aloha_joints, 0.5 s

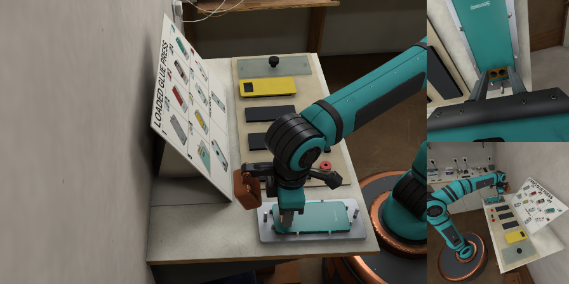R joints -49 -2 98 0 84 31, 436 437 45, 0 0 -100, -32 95 0, 40. Camera 380 974 832, 25 -64 -73, -95 -31 -5
[-0.862, -0.036, 1.717, 0.000, 1.460, 0.538, 0.36]

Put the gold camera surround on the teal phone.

[-0.862, -0.037, 1.727, 0.000, 1.452, 0.537, 0.32]
